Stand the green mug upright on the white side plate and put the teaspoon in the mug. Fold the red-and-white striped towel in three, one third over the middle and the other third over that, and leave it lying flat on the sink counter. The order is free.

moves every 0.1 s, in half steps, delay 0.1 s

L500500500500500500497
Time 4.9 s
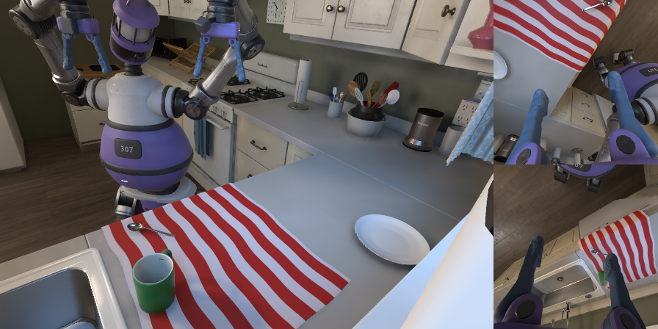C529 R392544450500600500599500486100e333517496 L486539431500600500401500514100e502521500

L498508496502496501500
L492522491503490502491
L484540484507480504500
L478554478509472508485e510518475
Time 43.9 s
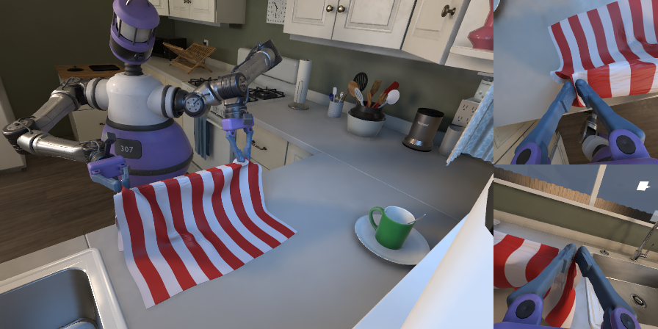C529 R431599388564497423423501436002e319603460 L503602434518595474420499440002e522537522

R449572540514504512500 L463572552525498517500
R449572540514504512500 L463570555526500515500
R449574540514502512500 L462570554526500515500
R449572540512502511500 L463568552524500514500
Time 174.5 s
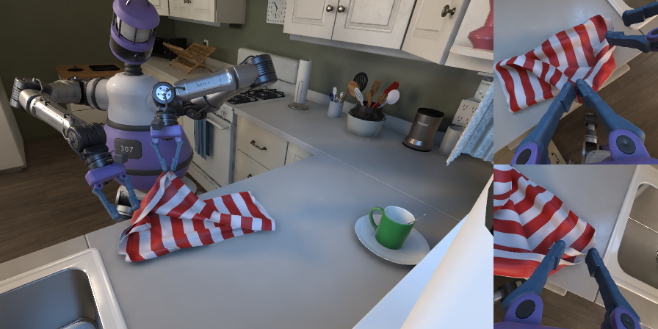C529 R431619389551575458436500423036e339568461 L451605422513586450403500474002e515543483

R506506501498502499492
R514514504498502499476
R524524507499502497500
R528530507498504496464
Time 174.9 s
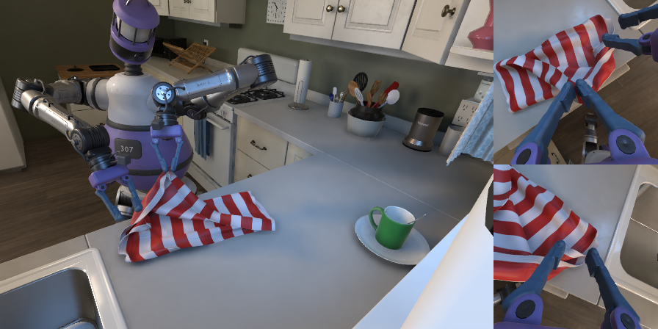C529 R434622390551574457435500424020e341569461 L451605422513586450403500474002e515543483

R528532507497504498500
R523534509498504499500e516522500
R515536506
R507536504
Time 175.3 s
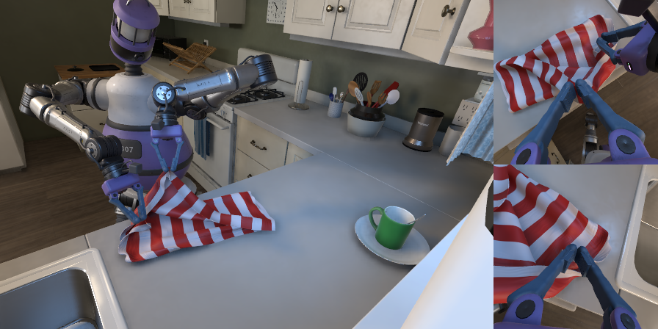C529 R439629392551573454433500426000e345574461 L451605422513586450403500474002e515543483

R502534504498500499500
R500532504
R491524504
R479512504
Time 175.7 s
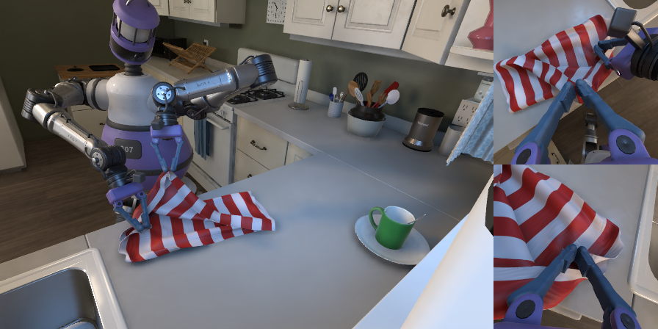C529 R438636393551572454433500426000e345577460 L451605422513586450403500474002e515543483

R472504505
R469502505
R467502504e471484497
R467502504e470484499
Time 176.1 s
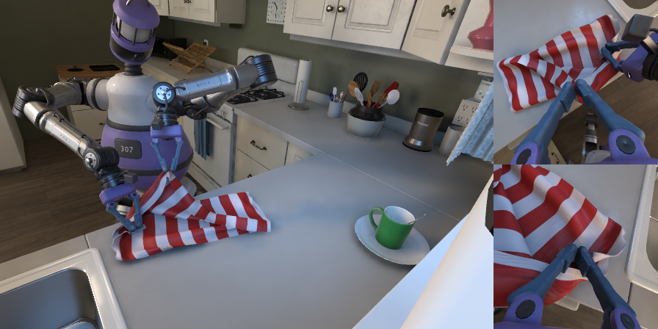C529 R432636394551572454433500426000e338574460 L451605422513586450403500474002e515543483

R467502504e471490497
R468502503e469488501
R468502503e472488500
R469502505e472490500
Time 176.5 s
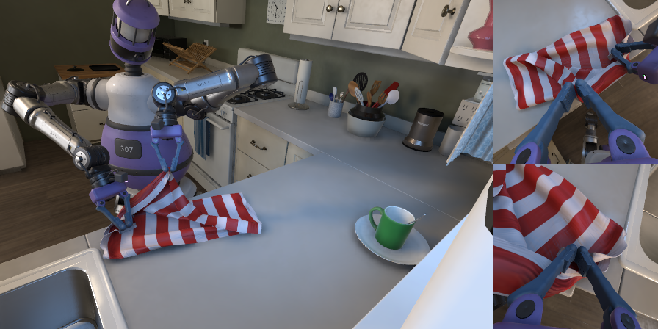C529 R425636394551572454433500426000e332571459 L451605422513586450403500474002e515543483

R467502504e472492500
R468500503e471492502
R468490503e470488504
R471476502500500500510e469484505
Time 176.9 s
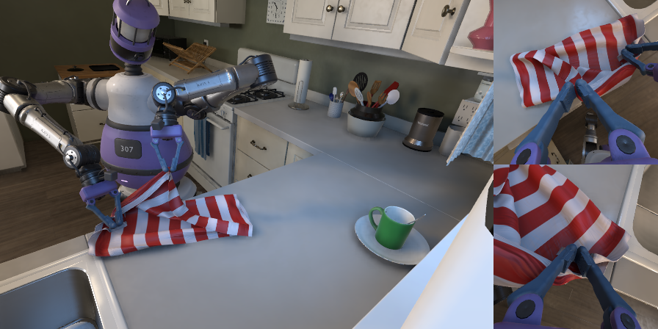C529 R418636395551572454433500426000e325568460 L451606422513586450403500474002e515543483

R477458496500500500508e474482506
R485448489502500501515e484484504
R495442481e494490503
R502438476500500500510e502490504
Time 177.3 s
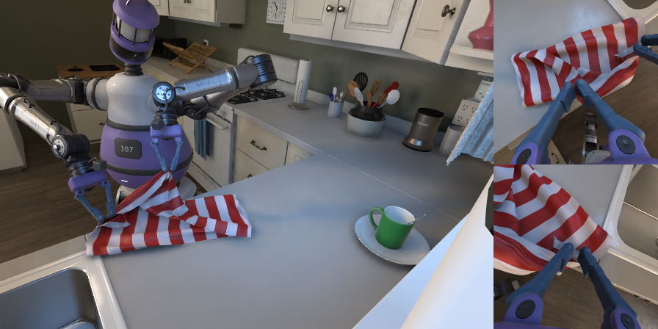C529 R414623392551573454433500426019e321565461 L451605422513586450403500474002e515543483

R505448480e508490502
R504462486e506494501
R501480491e502498501
hold
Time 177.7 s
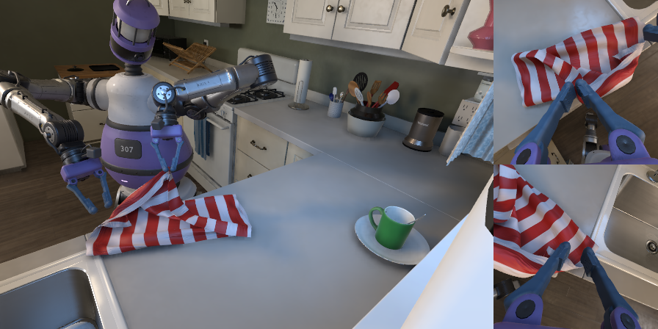C529 R415616390551573454433500426020e322564461 L451605422513586450403500474002e515543483

R500500500
hold
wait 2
R505504496500506500504
R510506494498514499512
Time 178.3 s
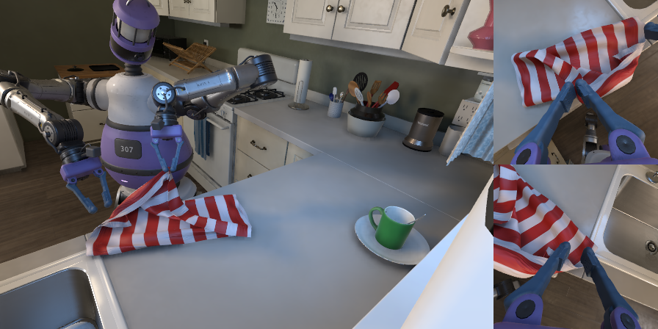C529 R415616390551572454433500426020e323563461 L451605422513586450403500474002e515543483

R518510492498524499500
R523514488498530499508
R526518487498532499500e564480509
R524518486497534498507e563494507
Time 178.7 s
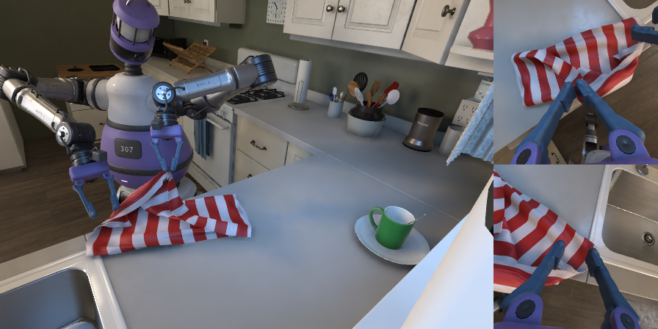C529 R420620387540572443418500442040e334559463 L451605422513586450403500474002e515543483

R526524483497534498500e559520502
R526536483498528499500e555540497
R522544483498518499500e539552493
R514548483e519560490
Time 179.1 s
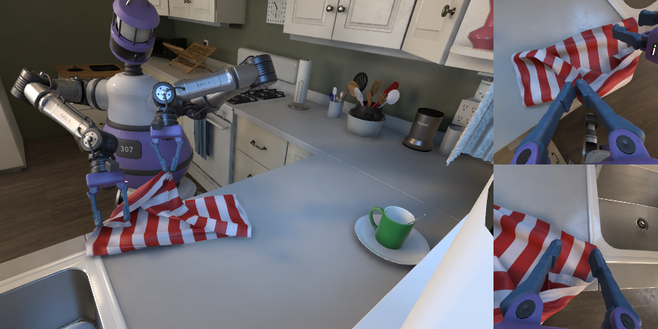C529 R425626384529570435409500459047e345567462 L451605422513586450403500474002e515543483

R506546490e508552491
R502540497e500542493
R503528499
R500520500
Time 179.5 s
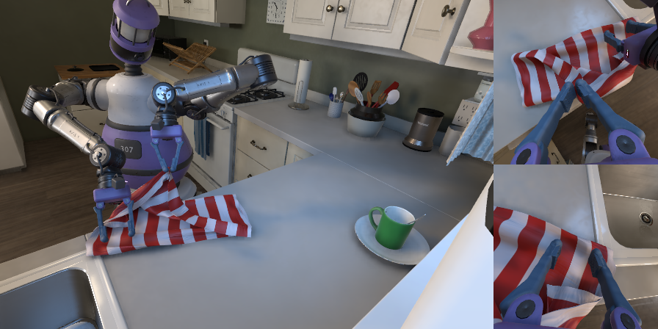C529 R426635382528570434408500461047e346577461 L451605422513586450403500474002e515543483

R500510500
hold
hold
R500508500502500501495
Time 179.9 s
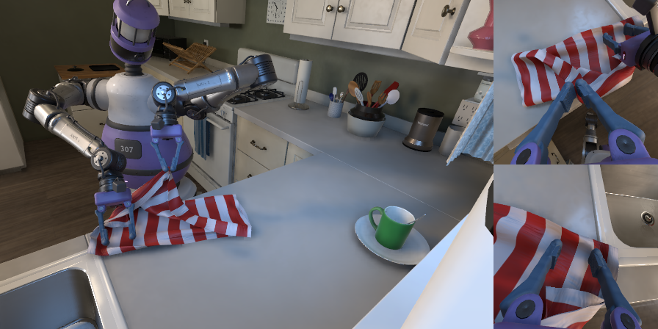C529 R426636382528569434408500461047e346577461 L451605422513586450403500474002e515543483

hold
hold
hold
R500508500502500501490
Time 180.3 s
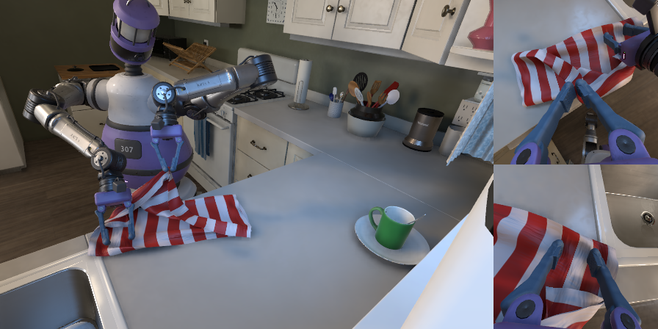C529 R426636382528570434408500461042e346577461 L451605422513586450403500474002e515543483

R500508500502500501490
R500508500500500500497
hold
hold
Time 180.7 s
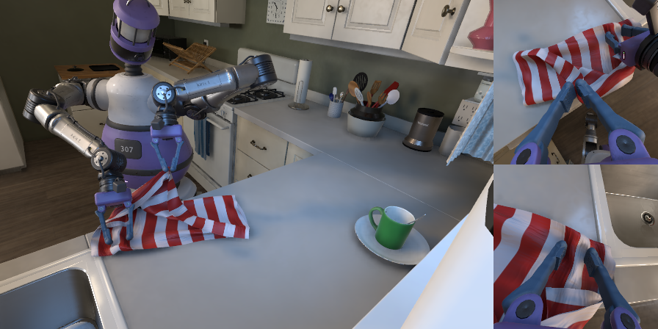C529 R426636382528569434408500461030e346577461 L451605422513586450403500474002e515543483

hold
R500508500502500501490
hold
R500506500502500501497
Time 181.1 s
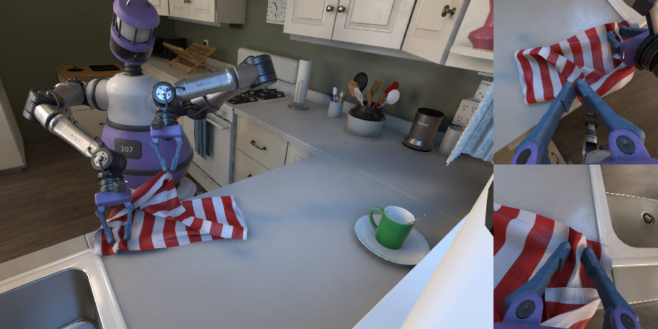C529 R426636382528570434408500461017e346577461 L451605422513586450403500474002e515543483

hold
hold
R500506500500500500492
hold
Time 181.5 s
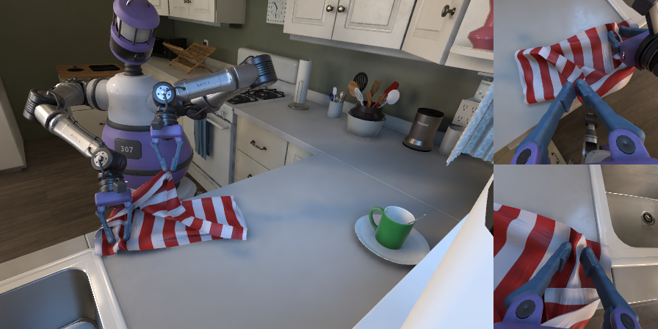C529 R427636382528569434408499461008e346577461 L451605422513586450403500474002e515543483

R498506499503500499497
hold
R498506499500500500500
R501506498
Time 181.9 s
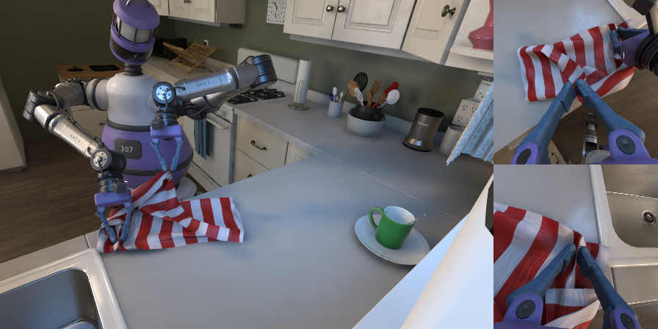C529 R426637382528570434408500461003e346577461 L451605422513586450403500474002e515543483

R499508497
R499508497
hold
hold
R504494500495498497500
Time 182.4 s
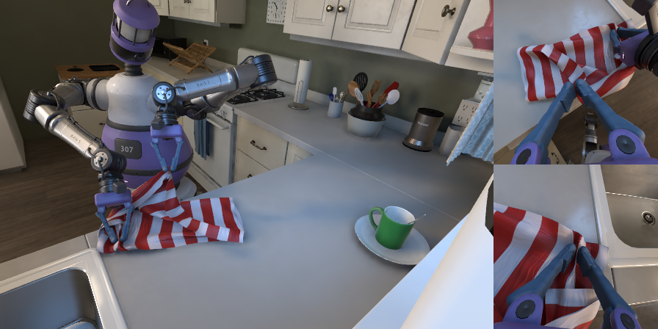C529 R427637381528569434408500461003e346578461 L451605422513586450403500474002e515543483

R511474502487496495500
R518448506478494490500
R522434510473492487500
R521434508470490485500
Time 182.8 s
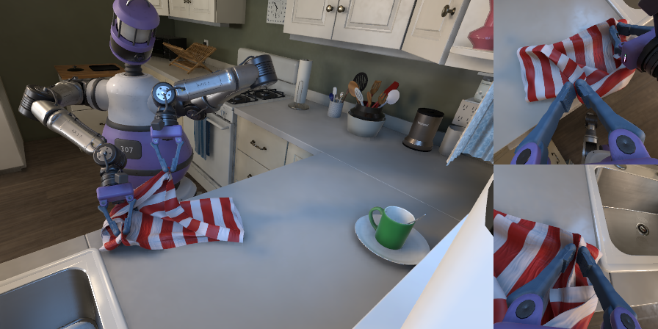C529 R430627383536557426410500457003e343572461 L451605422513586450403500474002e515543483

R522440506468490484500
R520446505468492484500
R520452505469494482500
R520454502469494482500
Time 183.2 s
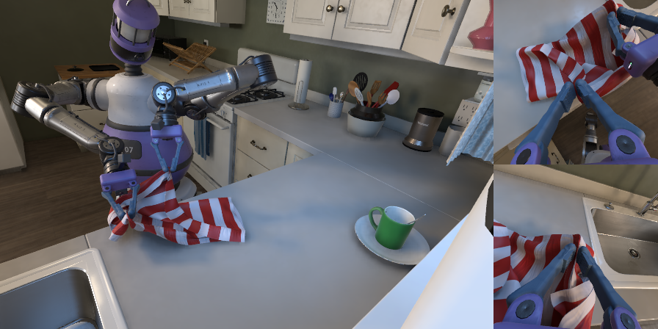C529 R435615384546533418413501451003e339573460 L451605422513586450403500474002e515543483

R520454502469494482500
R520454502469492482500
R517456503469492482500
R512464503474496485500
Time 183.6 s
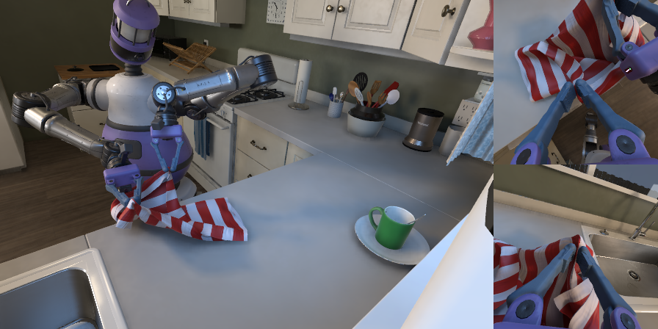C529 R439605385553507416415501447003e337581459 L451605422513586450403500474002e515543483

R510476503482496492500
R506488501490498497500
R500496500497500498500
R500498500
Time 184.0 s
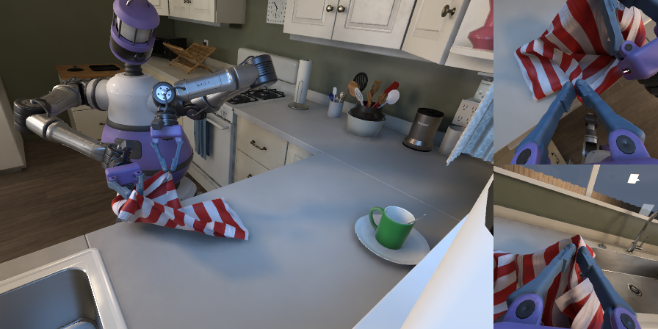C529 R440602385555498416416500445003e337584458 L451605422513586450403500474002e515543483

hold
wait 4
L500502500
R501490498 L499512502
R502476497 L497528505
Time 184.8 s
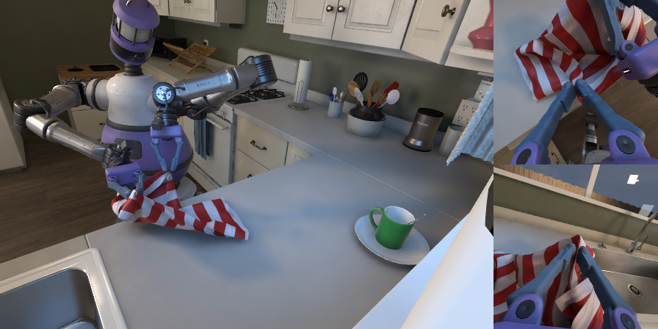C529 R440600385555497416416500445003e337584458 L451607422513586450403500474002e515543483

R501462494 L492546509e497510482
R500452493 L490560513e493514475
R501446491 L491564511e490514473
R502448492 L493562512
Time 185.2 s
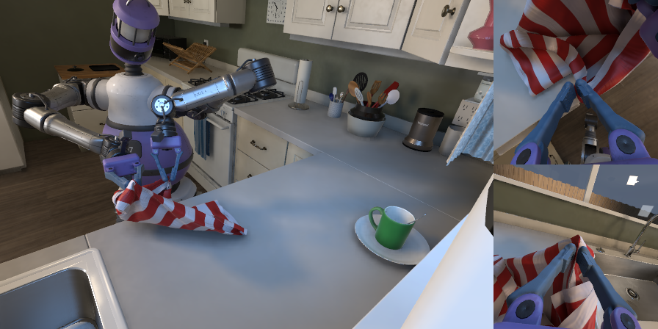C529 R440591383554497416416500446003e337577459 L449619424513586450403500474002e513546478

R503458495 L494550510
R500470496 L495534509
R499486497 L495516504
L499506502
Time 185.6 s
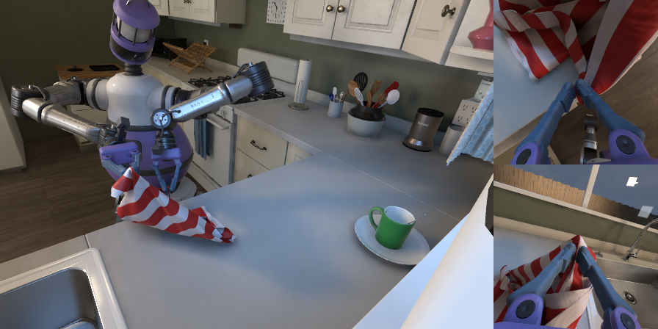C529 R441584382555498416416500445003e338573460 L448626426513586450403500474002e511547475

R500500500
L500500500
hold
hold
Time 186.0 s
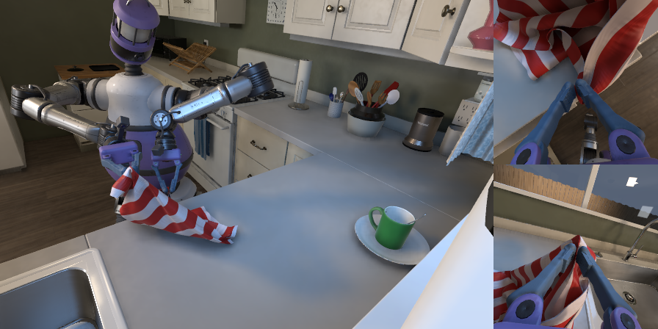C529 R441584382555497416416500445003e338573460 L448627426513586450403500474002e511547475

hold
hold
hold
hold
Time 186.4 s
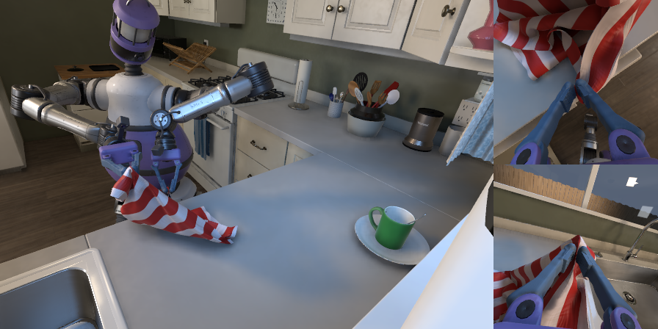C529 R441584382555497416416500445003e338573460 L448627426513586450403500474002e511547475

hold
hold
hold
hold
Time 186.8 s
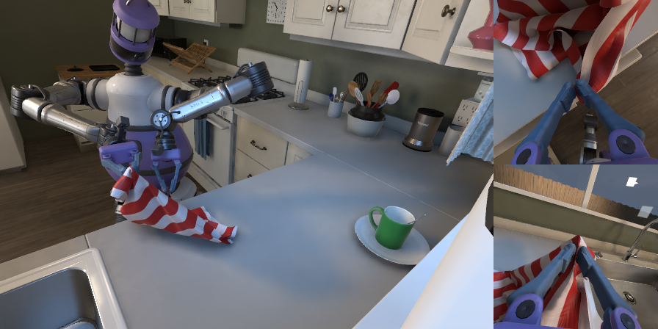C529 R441584382555497416416500445003e338573460 L448627426513586450403500474002e511547475

hold
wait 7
R501500498505498503500 L491500504498506499500
R503502499510498506500 L479500509496516500500
R504504500515496511500 L468502516493524500500
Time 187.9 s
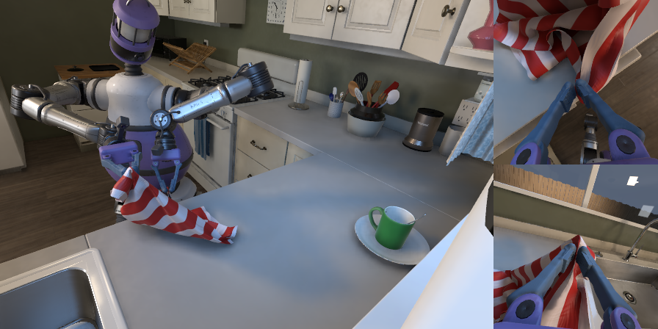C529 R441584382555500417417500445003e338571460 L447627426512585449402500478002e511547474

R506506501521494515500 L457502522493530500500
R503504502523494516500 L452502523493534500500
R503502502521496515500 L453502521491536499500
R503502502515498511500 L453504517490536501500
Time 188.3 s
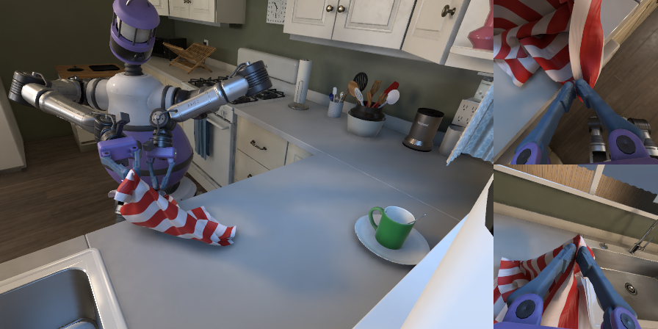C529 R441585382557519420419500442003e341559464 L437627431499582443400500501002e509546473

R502500501509498505500 L449506508492534502500e491508483
L450508499492534502500e492514482
R500502500505500503500 L449508492491536504500
R502508504511498509500 L448510482491536504500
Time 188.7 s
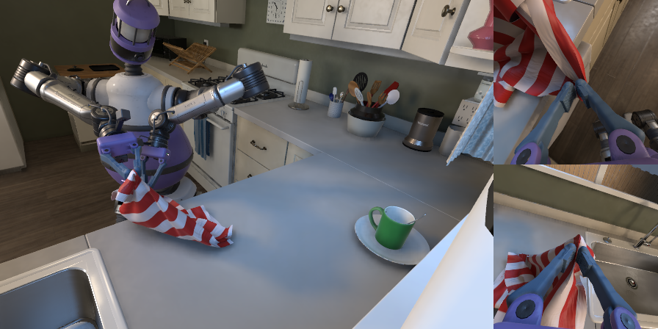C529 R442586382557526422419500441003e343555465 L426629432483578440404500527002e507549469

R506508506517496514500e522472517 L448512474491534504500
R504508505520496516500e521486512 L447512472493534505500
R505510507522496517500e513506501 L449512473493534505500
R505508507520496514500e507516495 L459510479493528505500
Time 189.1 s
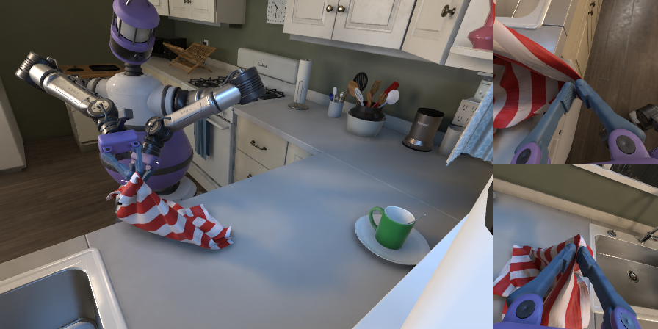C529 R443587384555544429421499439003e347552468 L413632425463573442416500554002e503552464

R505508507515496511500e509514496 L471506486495520504500
L484502491
R502500501502498501500
L500500500
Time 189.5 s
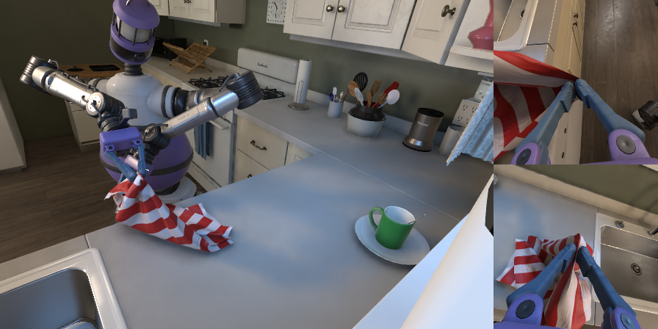C529 R444588385554551433422500437003e348554467 L409632423456571445421500562002e502553462

R498500499
hold
hold
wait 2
R501500503
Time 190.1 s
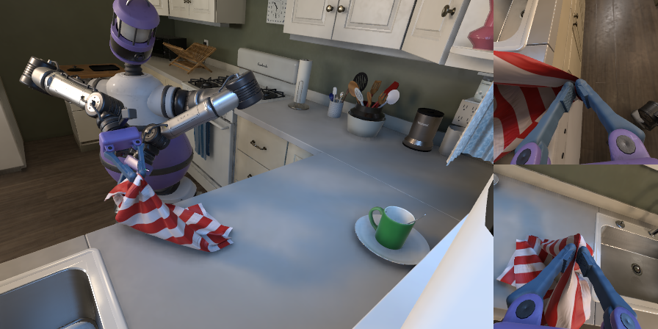C529 R444588384555551433423500437003e348555467 L409632423456571444421499561002e502553462

hold
R500500500
hold
R502504501 L500500500498502499500
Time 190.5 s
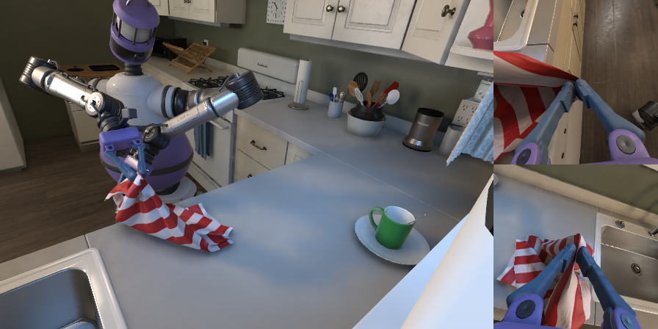C529 R444588385554551433422500437003e348554467 L409632423456571444421499561002e502553462

R503514502 L499500502
R507526504498498499500 L497502505500502500500
R511538504497496498500 L496504507500504500500
R513544505498496496500e502522492 L497506510499506502500
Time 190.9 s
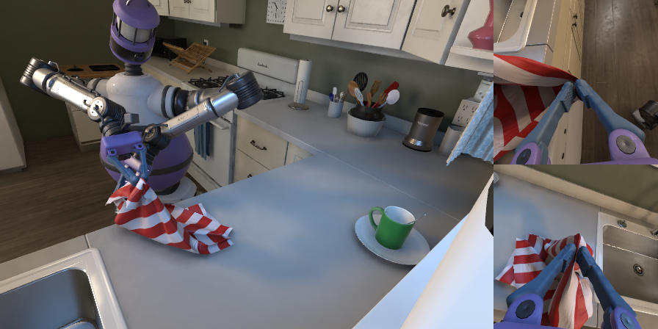C529 R445594385556549433423500436003e348556466 L409633424455571445422500563002e502553462

R513546505498496496500e503528488 L497506510
R513548505e502530489 L497504510500504500500
R513546505497496498500e500536488 L495504509500506500500
R513546505497496498500e500540488 L495506509
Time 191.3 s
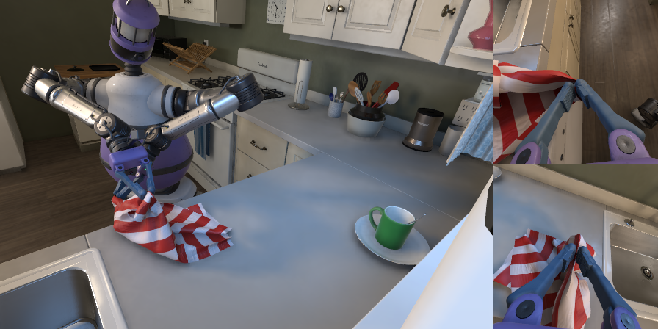C529 R448604386559547434425500434003e349563464 L408634426453570446425500566002e503555462

R514548504497496498500 L498504508499504502500
R513544505 L498502508499506502500
R509534505498498499500 L498504508
R505522503499498497500 L497502505500502500500
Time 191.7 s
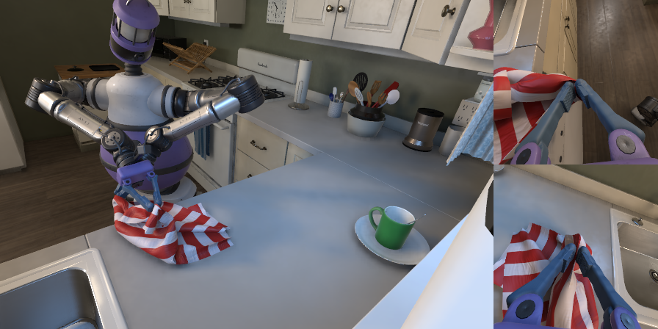C529 R451613387561545434427500432003e350570463 L408635428451569447427500568002e504556462

hold
hold
hold
R500500500
hold
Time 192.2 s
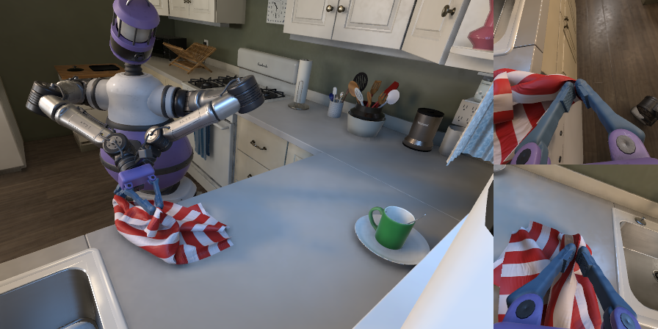C529 R451614388561544435427500432003e349571462 L407635428451569448427500568002e504556462

L500500500500500500506
R500500500
R499500497 L502498501500500500514
L503496502
R498500496 L507492504500500500509
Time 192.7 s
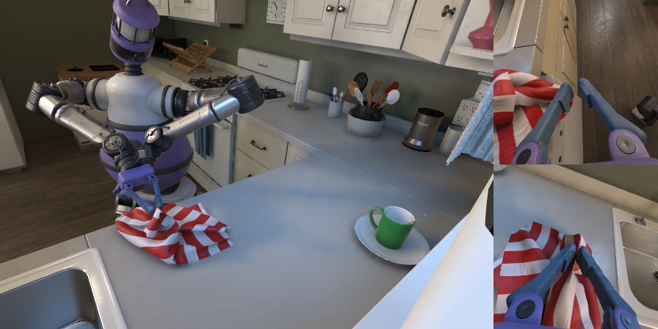C529 R451614387561545435427500432003e350571462 L408634428451569448427500568017e504556462

R492496491 L515480511501500498500
R485494482500502500500 L528466516505500496505
R486494485 L548448516510496490500
R489496487500502500500 L564436514514490487503
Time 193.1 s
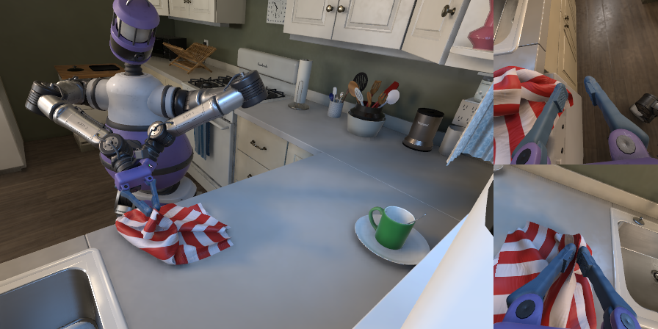C529 R449614384561545434427501432003e349571462 L414627431454573450426500568031e508547472

R487494486499504502500 L571440502517482487500e515426590
R486494485 L576448489521474487503e513450577
R485494482500502500500 L579452479522472485500e514472559
R485494482 L578454478522472485500e516490544
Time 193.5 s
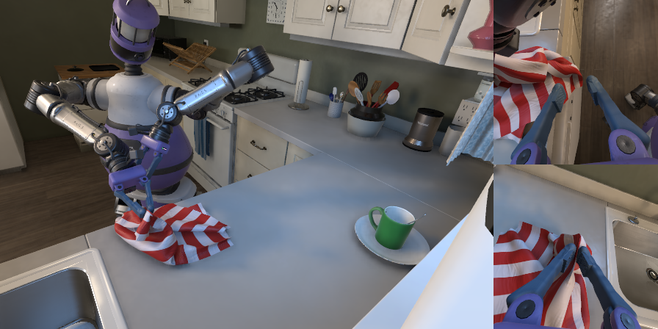C529 R446613381559545433425500434003e348570462 L428616431467582454417498556037e512536489

R493498489 L576460477521470487500
L573466473520470489504
R500500500 L570476467519468490500
R500500500500502500500 L569484461516466493500
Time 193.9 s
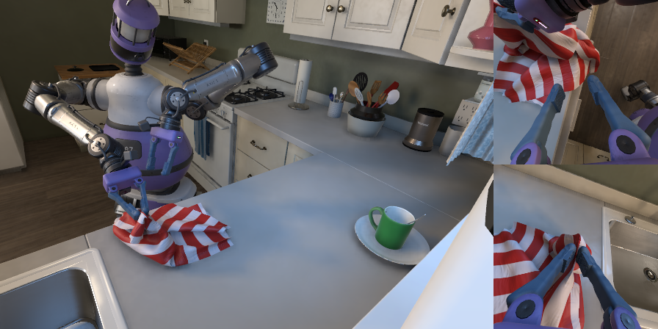C529 R445612379559545433425500434003e348571462 L446607424485592463406498534041e515535494

R498500496 L565492456515464495500
R496500491 L564494454514464496503
R494500490500502500500 L562496453511464497500
R496500491 L561498454511466497500
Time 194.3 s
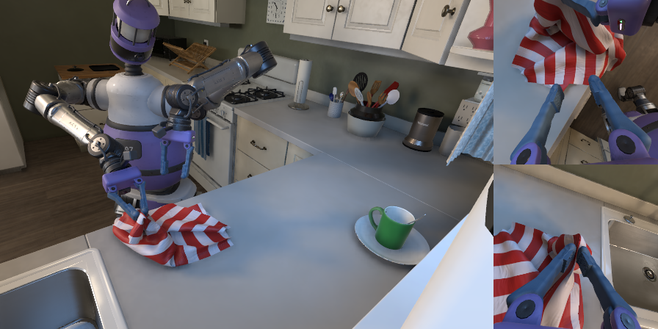C529 R444612378558545432424500435003e348571462 L459606416495595470401498510044e513535491

R497500494 L560500456511466497500
L558502452510464499500
R499500497 L554510450510464499500
L552520449509464501500e492522458
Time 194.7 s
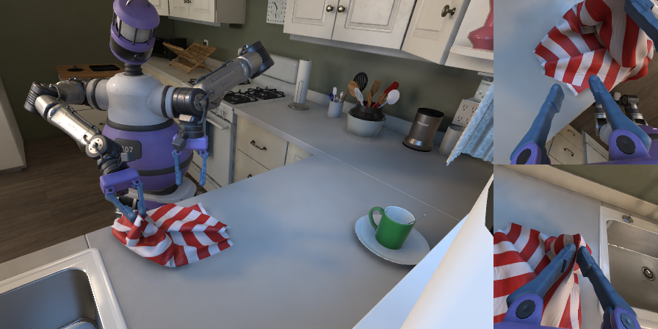C529 R443612377558545432424500435003e348572462 L473606404503598479402499480044e509535485

R500500500500502500500 L548530449506464501500e494530455
L545540445504464500500
L542542443504464500500
R500500500500502500500 L538542446503466502500e487540451
